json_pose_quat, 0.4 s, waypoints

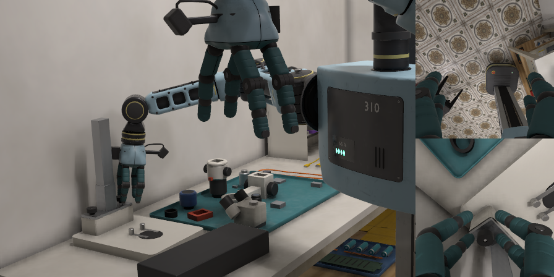R 311 -660 86, 14 -3 -99, 22 98 0, 28, tips 18 -23 131, 19 21 131, -19 24 131, -19 -23 131. L 494 237 430, 0 0 -100, 0 -100 0, 112, tips 19 66 131, 19 -66 131, -19 -66 131, -19 66 131. Base. Camera 886 902 567, -45 -87 -20, -88 47 -5
{"right": {"position": [0.311, -0.660, 0.086], "rotation": [0.071, 0.110, 0.991, -0.008], "gripper": 0.028, "thumb": [0.018, -0.023, 0.131], "index": [0.019, 0.021, 0.131], "middle": [-0.019, 0.024, 0.131], "ring": [-0.019, -0.023, 0.131]}, "left": {"position": [0.494, 0.237, 0.430], "rotation": [0.000, -1.000, 0.000, 0.001], "gripper": 0.112, "thumb": [0.019, 0.066, 0.131], "index": [0.019, -0.066, 0.131], "middle": [-0.019, -0.066, 0.131], "ring": [-0.019, 0.066, 0.131]}, "base": [0.000, 0.000, 0.000]}

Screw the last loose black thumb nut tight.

{"right": {"position": [0.313, -0.674, 0.086], "rotation": [0.070, -0.238, 0.969, 0.014], "gripper": 0.032, "thumb": [0.019, -0.024, 0.130], "index": [0.019, 0.023, 0.131], "ring": [-0.019, -0.025, 0.131]}}
